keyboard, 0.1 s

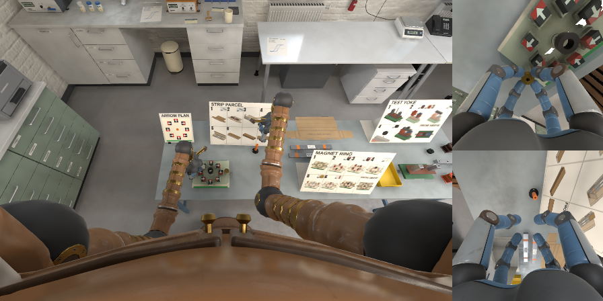R 237 870 528, 0 100 0, 71 0 71, 46, tips 0 -32 179, 32 0 179, 0 33 179, -32 0 179. L -195 1036 388, 0 100 0, 100 0 -3, 25, tips 0 23 179, 22 0 179, -1 -22 179, -22 1 178. Base. Head 0 63. Camera 1106, 0 89 45, 100 0 0

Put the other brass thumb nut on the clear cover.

L> e7 x15
